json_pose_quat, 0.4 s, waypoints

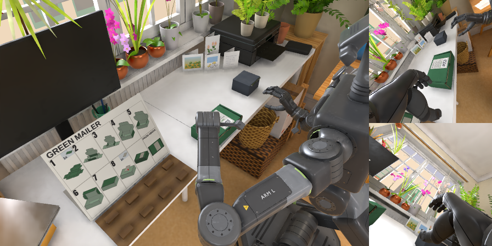R 378 -214 847, 95 1 -31, 31 0 95, 62, tips 15 8 125, 21 85 125, 4 85 125, -12 86 122, -28 88 109. L 420 200 902, 6 -7 -100, -59 81 -9, 67, tips 15 -6 125, 21 -88 125, 4 -88 125, -13 -89 122, -28 -90 109. Base. Camera 52 760 1609, 48 -54 -69, -76 -65 -2
{"right": {"position": [0.378, -0.214, 0.847], "rotation": [0.415, 0.570, 0.573, 0.418], "gripper": 0.062, "thumb": [0.015, 0.008, 0.125], "index": [0.021, 0.085, 0.125], "middle": [0.004, 0.085, 0.125], "ring": [-0.012, 0.086, 0.122], "little": [-0.028, 0.088, 0.109]}, "left": {"position": [0.420, 0.200, 0.902], "rotation": [0.017, -0.309, 0.950, -0.043], "gripper": 0.067, "thumb": [0.015, -0.006, 0.125], "index": [0.021, -0.088, 0.125], "middle": [0.004, -0.088, 0.125], "ring": [-0.013, -0.089, 0.122], "little": [-0.028, -0.090, 0.109]}, "base": [0.000, 0.000, 0.000]}

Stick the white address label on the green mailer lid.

{"right": {"position": [0.379, -0.214, 0.846], "rotation": [0.418, 0.569, 0.574, 0.414], "gripper": 0.063, "index": [0.021, 0.086, 0.125], "middle": [0.004, 0.086, 0.125], "little": [-0.028, 0.087, 0.109]}, "left": {"position": [0.407, 0.281, 0.908], "rotation": [0.031, -0.427, 0.902, -0.056], "gripper": 0.081, "thumb": [0.015, 0.002, 0.125], "index": [0.021, -0.095, 0.125], "middle": [0.004, -0.096, 0.125], "ring": [-0.012, -0.096, 0.122], "little": [-0.028, -0.097, 0.106]}}
